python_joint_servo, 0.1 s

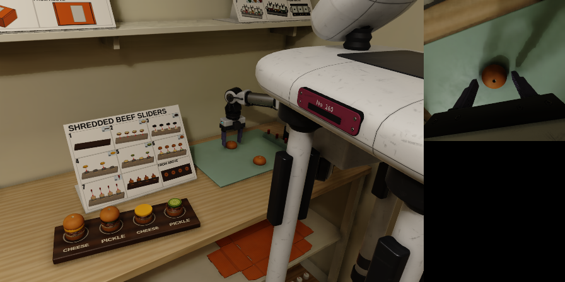R joints 42 94 -96 77 -85 85 -153, 845 -39 36, 0 0 -100, 13 -99 0, 73. Torso joints 649. Base. Camera -354 518 673, 84 -32 -43, -35 -94 2
arm.servo_j([0.736, 1.636, -1.678, 1.350, -1.484, 1.478, -2.667])
arm.gripper.move(0.073)
torso.move(0.649)
base.move(0.000, 0.000, 0.000)

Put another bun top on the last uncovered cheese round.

arm.servo_j([0.735, 1.624, -1.688, 1.350, -1.494, 1.466, -2.667])
